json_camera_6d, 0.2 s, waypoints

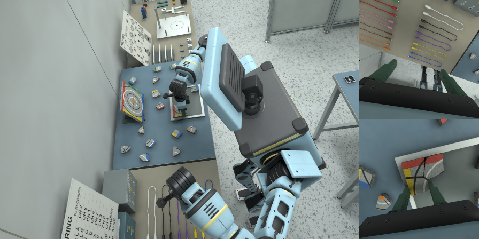R 24 -48 1599, 15 57 81, -7 -81 59, 48. L 37 308 998, 16 57 80, -19 -78 59, 110. Base. Camera 2158, -15 -57 -80
{"right": {"position": [0.024, -0.048, 1.599], "rotation": [-0.986, 0.146, 0.082, -0.070, -0.807, 0.587], "gripper": 0.048}, "left": {"position": [0.037, 0.308, 0.998], "rotation": [-0.969, 0.246, 0.013, -0.191, -0.782, 0.594], "gripper": 0.110}, "base": [0.000, 0.000, 0.000]}

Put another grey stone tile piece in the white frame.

{"right": {"position": [0.023, -0.045, 1.602], "rotation": [-0.986, 0.145, 0.082, -0.070, -0.807, 0.587], "gripper": 0.038}, "left": {"position": [0.037, 0.308, 0.998], "rotation": [-0.969, 0.246, 0.012, -0.191, -0.782, 0.593], "gripper": 0.110}, "base": [0.000, 0.000, 0.000]}
